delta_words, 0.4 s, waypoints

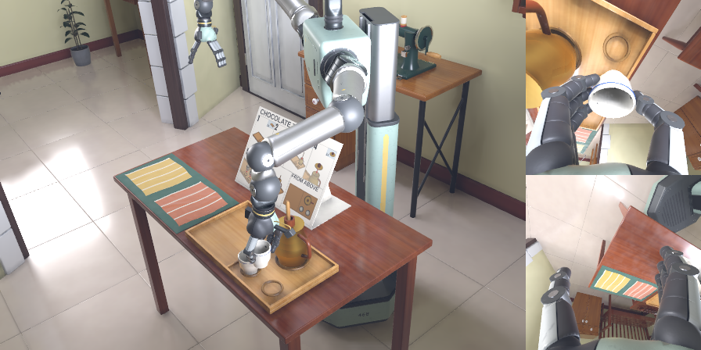R -302 804 2199, -7 98 -16, 93 0 -37, 126, tips 0 -75 145, 23 74 147, 0 74 147, -23 74 147. L -84 982 1164, -14 98 12, -58 2 -81, 53, tips 0 35 145, 23 -28 146, 0 -36 147, -23 -30 146. Base. Camera 1883, -4 53 84, 100 8 0

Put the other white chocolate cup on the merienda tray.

R right 0 L right 24 down 52 near 32 tipnear 1 close 15t500484496i500504499m500516497r500507498 B500500500
